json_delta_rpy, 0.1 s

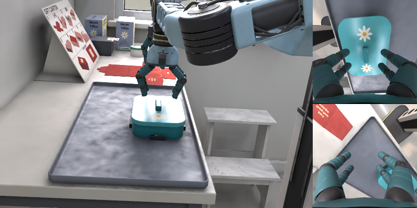R 379 -274 125, 0 0 -100, -71 71 0, 60, tips 18 -39 132, 19 37 132, -19 37 132, -19 -36 132. L 383 -10 104, 0 0 -100, 100 -9 0, 66, tips 19 42 125, 19 -40 125, -19 -41 125, -19 40 125. Base. Camera 447 908 422, -6 -93 -36, -100 4 6

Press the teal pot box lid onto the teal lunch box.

{"right": {"grip": 0.99, "thumb": {"thumb_x": 0.0, "thumb_y": -4.0, "thumb_z": -0.2}, "index": {"index_x": 0.0, "index_y": 2.4, "index_z": -0.1}, "middle": {"middle_x": 0.0, "middle_y": 2.5, "middle_z": -0.1}, "ring": {"ring_x": 0.0, "ring_y": -2.1, "ring_z": -0.1}}, "left": {"position": {"x": -0.8, "y": 13.5, "z": 6.7}, "rotation": {"roll": 0.0, "pitch": 0.0, "yaw": -3.0}, "grip": 0.98, "thumb": {"thumb_x": 0.0, "thumb_y": -1.1, "thumb_z": 0.5}, "index": {"index_x": 0.0, "index_y": 1.2, "index_z": 0.8}, "middle": {"middle_x": 0.0, "middle_y": 1.2, "middle_z": 0.8}, "ring": {"ring_x": 0.0, "ring_y": -1.2, "ring_z": 0.8}}}
